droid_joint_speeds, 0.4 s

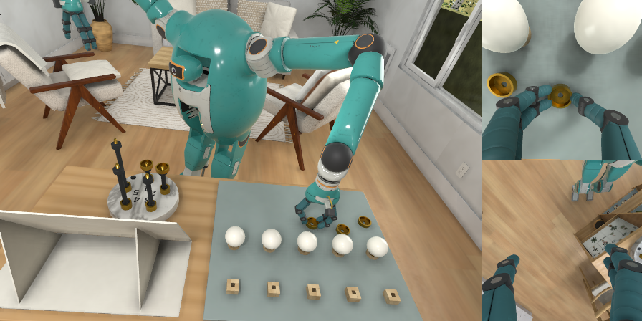R joints -20 134 45 106 131 -87 -54, 353 -305 325, 0 0 -100, 0 100 0, 126, tips 0 -75 146, 12 74 147, -12 74 147. L joints 59 114 -94 100 -71 49 -65, 247 615 25, 0 1 -100, 56 -83 -1, 28, tips 0 22 145, 12 -23 147, -12 -22 146. Torso joints 486. Base. Camera 833 721 646, -66 -43 -62, -60 79 10

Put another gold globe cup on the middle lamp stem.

[0.00, 0.00, 0.00, 0.00, 0.00, 0.00, 0.00, 0.00, 0.000, 0.000, 0.000, 0.000, 0.000, 0.000, 0.000, 0.000, 0.000, 0.13, 0.10, 0.27, 0.18, -0.08, 0.35, 0.15, 0.90, 0.000, 0.012, 0.007, 0.000, -0.006, 0.003, 0.000, -0.008, 0.004, 0.000, 0.000, 0.000, 0.000]
